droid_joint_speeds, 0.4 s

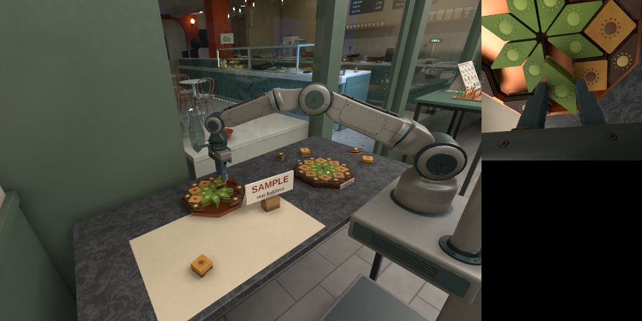R joints -28 61 12 50 -11 70 -47, 637 381 940, 0 0 -100, 100 -9 0, 30. Torso joints 546. Base. Camera -89 812 1415, 72 -53 -44, -61 -79 -6

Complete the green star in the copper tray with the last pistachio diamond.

[-0.03, 0.05, 0.00, -0.09, -0.01, 0.04, 0.01, 0.76, 0.000, 0.000, 0.000, 0.000]
